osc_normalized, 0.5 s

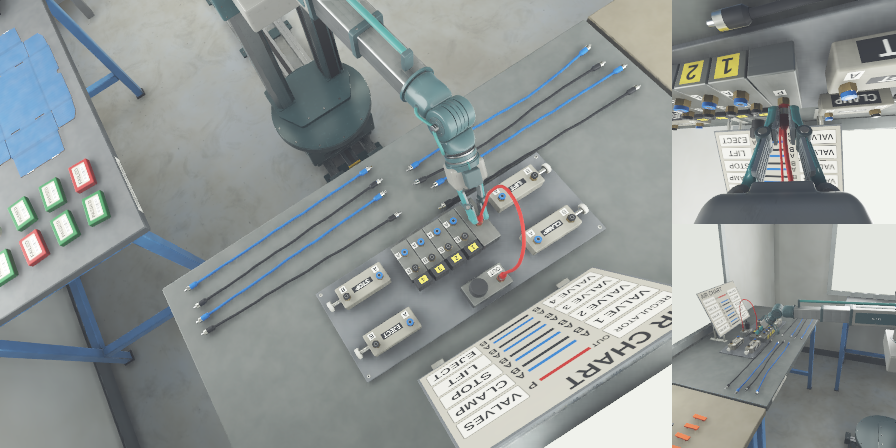R 930 39 74, 65 -11 -75, 17 98 0, 12. Base. Camera 1158 -243 1066, -36 1 -93, 51 84 -19

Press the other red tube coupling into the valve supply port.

[-0.007, 0.003, 0.007, 0.000, 0.000, 0.000, 0.44, 0.000, 0.000, 0.000]
